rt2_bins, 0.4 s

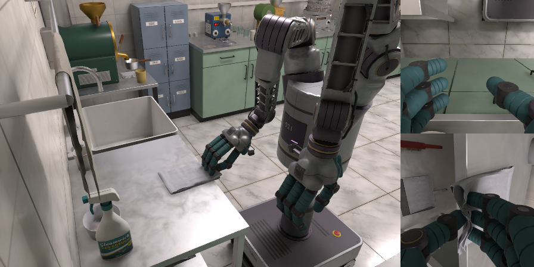R 547 -74 877, 77 0 -63, 63 0 77, 1, tips 0 -15 233, 37 9 235, 0 14 236, -37 9 235. L 449 404 1006, 0 0 -100, -100 0 0, 69, tips 0 50 232, 37 -48 235, 0 -48 235, -37 -48 234. Camera 1034 856 1695, -36 -78 -52, -91 42 0

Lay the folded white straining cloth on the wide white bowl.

0 128 128 131 128 128 128 255 128 134 126 128 128 127 128 126 127 128 128 127 128 128 128 128 128 128 167 128 128 128 128 128 128 128 128 128 128 128 128
